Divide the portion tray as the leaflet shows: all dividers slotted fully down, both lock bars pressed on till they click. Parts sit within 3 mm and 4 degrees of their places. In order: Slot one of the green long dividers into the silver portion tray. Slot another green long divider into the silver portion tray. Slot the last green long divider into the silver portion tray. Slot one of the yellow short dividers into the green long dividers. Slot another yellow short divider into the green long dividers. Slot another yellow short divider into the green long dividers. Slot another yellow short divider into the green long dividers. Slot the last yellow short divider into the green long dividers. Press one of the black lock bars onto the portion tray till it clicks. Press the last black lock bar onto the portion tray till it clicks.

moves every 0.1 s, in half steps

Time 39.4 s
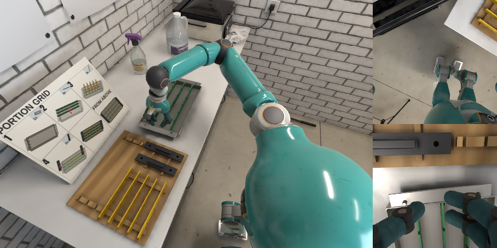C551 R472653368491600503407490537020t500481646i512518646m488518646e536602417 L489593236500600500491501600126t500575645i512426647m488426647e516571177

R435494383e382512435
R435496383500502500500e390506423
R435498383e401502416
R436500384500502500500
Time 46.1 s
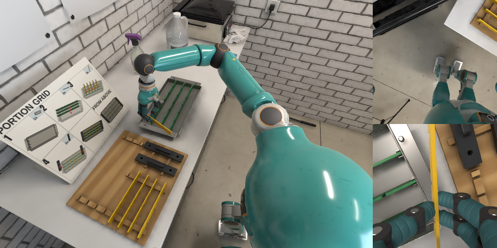C551 R466655382498599487438488423000t500494645i512508646m488508646e536607418 L489593236500600500491500600126t500575645i512426647m488426647e516571176

R525526575499456497500
R518530560499462497500
R512532542499470497500
R506530525500482500500e508498502
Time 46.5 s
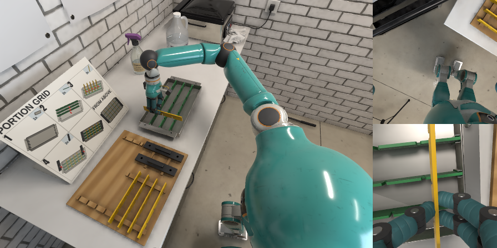C551 R471661395504599486462488408000t500494645i512508646m488508646e541608421 L489593236500600500491500600126t500575645i512426647m488426647e516571176

R503520511
R501508503
hold
hold
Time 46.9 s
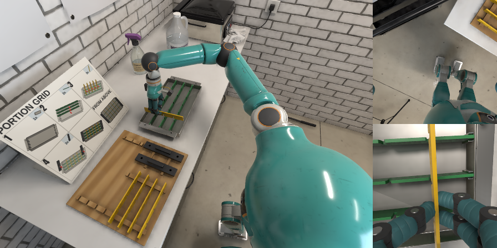C551 R471664397504599486465488407000t500494645i512508646m488508646e542607421 L489593236500600500491500600126t500575645i512426647m488426647e516571177

hold
R501502498500498500500t500526483i500477487m500477487
R503506499
R504510498
R503510499
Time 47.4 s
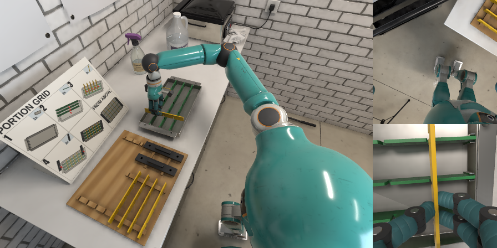C551 R472665396504599486466488407000t500493645i512508646m488508646e543607421 L489593236500600500491500600126t500575645i512426647m488426647e516571177

R500510500
R500512500
R500512500
R500510500
